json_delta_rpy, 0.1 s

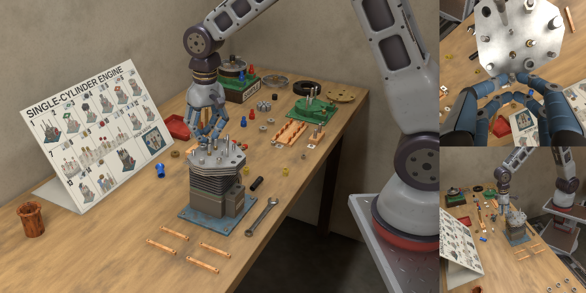R 736 -254 186, 0 0 -100, 90 44 0, 12, tips 18 -14 144, 18 14 145, -18 7 143, -18 -7 143. Base. Camera 752 756 761, -4 -85 -52, -100 5 0

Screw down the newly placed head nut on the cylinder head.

{"arm": {"position": {"x": 2.0, "y": 2.5, "z": -0.1}, "rotation": {"roll": 1.2, "pitch": -1.4, "yaw": 11.2}, "grip": 0.00, "thumb": {"thumb_x": 0.1, "thumb_y": 1.0, "thumb_z": -0.4}}}
